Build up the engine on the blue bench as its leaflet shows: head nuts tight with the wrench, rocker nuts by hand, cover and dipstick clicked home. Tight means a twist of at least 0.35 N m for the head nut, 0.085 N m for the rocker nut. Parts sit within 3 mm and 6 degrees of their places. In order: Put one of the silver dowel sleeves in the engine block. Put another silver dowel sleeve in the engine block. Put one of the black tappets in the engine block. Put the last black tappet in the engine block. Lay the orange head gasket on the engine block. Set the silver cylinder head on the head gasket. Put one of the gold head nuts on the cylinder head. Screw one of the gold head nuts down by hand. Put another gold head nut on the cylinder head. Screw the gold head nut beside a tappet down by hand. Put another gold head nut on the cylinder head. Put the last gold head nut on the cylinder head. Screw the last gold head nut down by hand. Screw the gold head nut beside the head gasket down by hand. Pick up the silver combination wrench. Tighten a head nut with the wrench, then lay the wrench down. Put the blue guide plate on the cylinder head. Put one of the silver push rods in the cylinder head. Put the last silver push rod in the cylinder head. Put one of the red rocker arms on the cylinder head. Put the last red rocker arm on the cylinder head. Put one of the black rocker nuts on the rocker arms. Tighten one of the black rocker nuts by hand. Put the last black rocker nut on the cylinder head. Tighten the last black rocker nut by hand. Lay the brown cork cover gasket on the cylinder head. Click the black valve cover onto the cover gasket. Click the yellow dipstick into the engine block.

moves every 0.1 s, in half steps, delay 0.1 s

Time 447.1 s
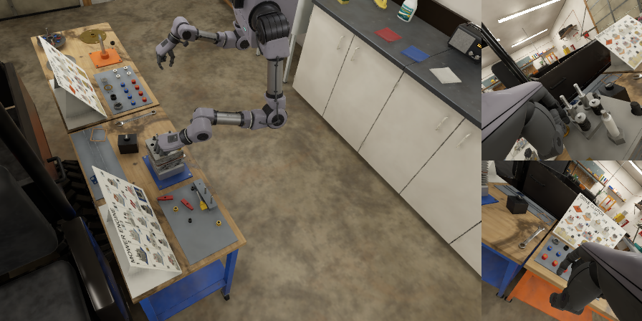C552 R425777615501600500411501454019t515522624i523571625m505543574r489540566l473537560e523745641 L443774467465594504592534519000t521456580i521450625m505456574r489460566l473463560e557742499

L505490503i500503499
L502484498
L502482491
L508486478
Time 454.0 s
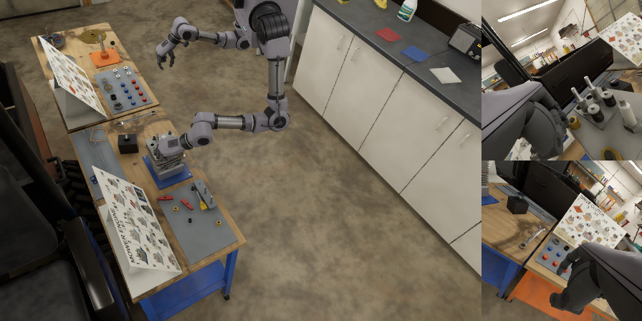C552 R426777614501600500411501454019t515522624i523571625m505543574r489540566l473537560e523745641 L443774461465594503592534519000t521456580i520456623m505456574r489460566l473463560e558740493

L490500522i500495502
L496500521
L501500516i500501500
L505500515i500502499
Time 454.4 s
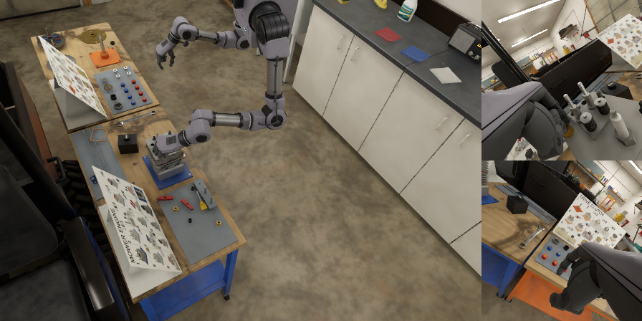C552 R425777615501600500411501454019t515522624i523571625m505543574r489540566l473537560e523745641 L441774465465594504592534519000t521456580i521450626m505456574r489460566l473463560e556742497

L511500514i500502499
L512500510
L510496508
L505490505i500503499
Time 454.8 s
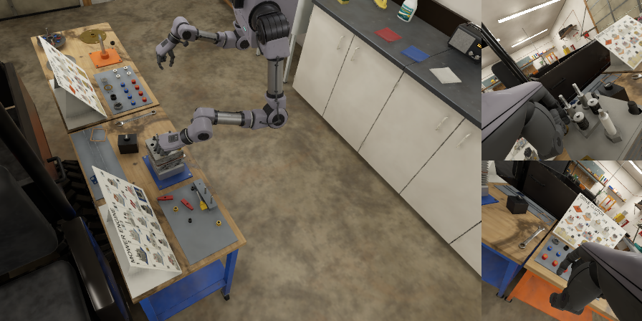C552 R425777615501600500411501454019t515522624i523571625m505543574r489540566l473537560e523745641 L443774468465594504592534519000t521456580i521451625m505456574r489460566l473463560e558742499

L502482498i500504499
L502478489
L506484478i500501500
L510492471i500499500
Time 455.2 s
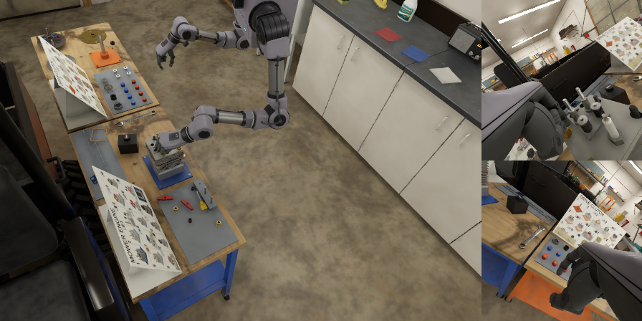C552 R425777615501600500411501454019t515522624i523571625m505543574r489540566l473537560e523745641 L444770467465594504592534519000t521456580i520454624m505456574r489460566l473463560e559742498

L515504472
L516514478
L510520488
L502520498
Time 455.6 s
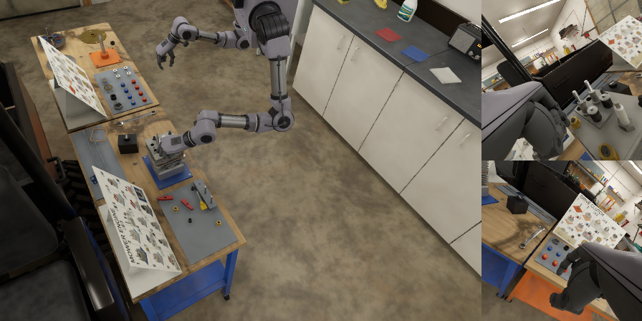C552 R425777615501600500411501454019t515522624i523571625m505543574r489540566l473537560e523745641 L447772461465594504592534519000t521456580i520455624m505456574r489460566l473463560e563739491

L495514503
L491506504
L486502503i500498501
L482500502
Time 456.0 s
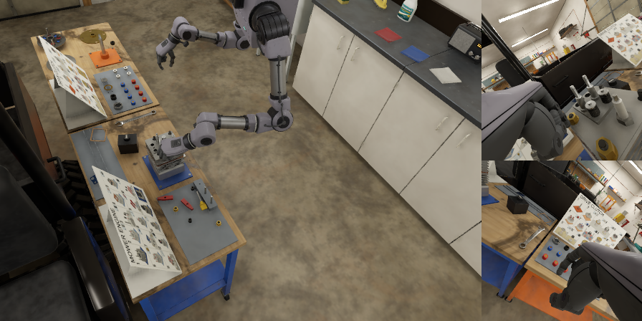C552 R426777614501600500411501454019t515522624i523571625m505543574r489540566l473537560e523745641 L446774461465594504592534519000t521457580i520457623m505456574r489460566l473463560e562739492

L480500504i500497501
L479500509i501494503
L483500514i501492503
L484500520i501489504
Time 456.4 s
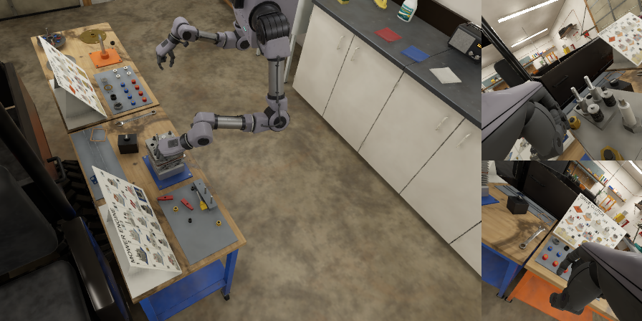C552 R426777614501600500411501454019t515522624i523571625m505543574r489540566l473537560e523745641 L444774461465594503592533519000t521456580i520459622m505456574r489460566l473463560e558740493

L487500525
L495500526i501493502
L504500520i500495502
L507500515
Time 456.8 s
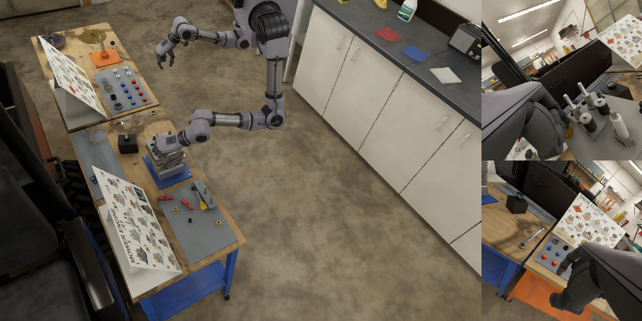C552 R425777615501600500411501454019t515522624i523571625m505543574r489540566l473537560e523745641 L441774465465594504592534519000t521456580i521451625m505456574r489460566l473463560e556742497

L509502512i500499500
L510500510
L509496506i500503499
L505490505i500503499
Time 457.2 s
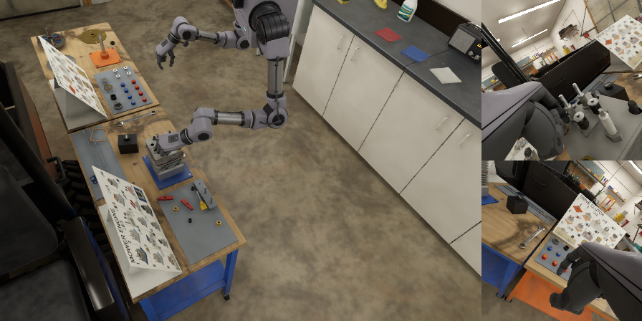C552 R425777615501600500411501454019t515522624i523571625m505543574r489540566l473537560e523745641 L443774468465594504592534519000t521456580i521448626m505456574r489460566l473463560e558742499

L503482497i500504499
L504478489i500505499
L508482478i500503499
L510492471
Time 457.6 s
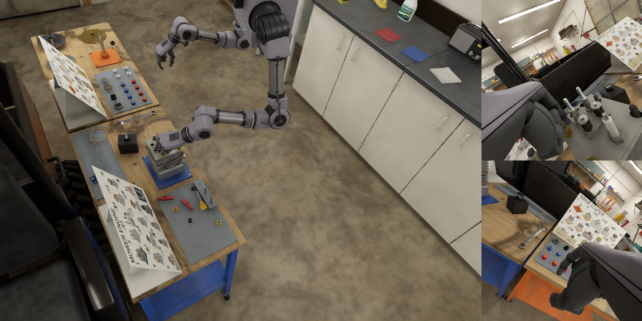C552 R425777615501600500411501454019t515522624i523571625m505543574r489540566l473537560e523745641 L444771466465594504592534519000t521456580i520453625m505456574r489460566l473463560e559741497

L513504473i500499500
L513514477
L511522485
L507522492
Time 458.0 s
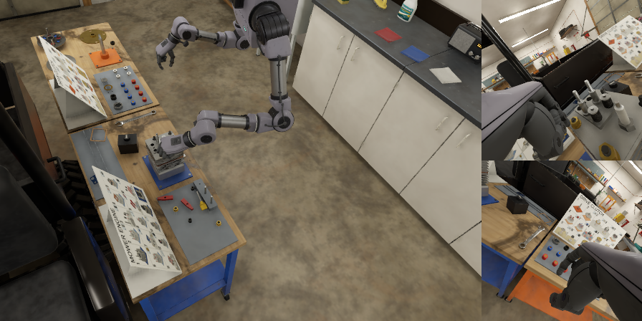C552 R425777615501600500411501454019t515522624i523571625m505543574r489540566l473537560e523745641 L447772461465594504592534519000t521456580i520455624m505456574r489460566l473463560e563738491

L502514498
hold
hold
L500500500
hold
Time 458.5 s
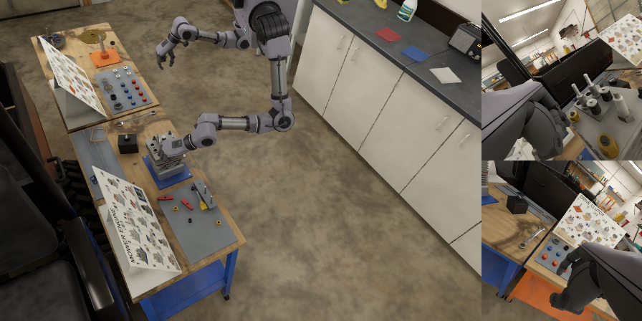C552 R425777615501600500411501454019t515522624i523571625m505543574r489540566l473537560e523745641 L447774461465594504592534519000t521456580i520455624m505456574r489460566l473463560e563738491

L498500502
L495498505
L493498506
L491500504
L486500503i500498501
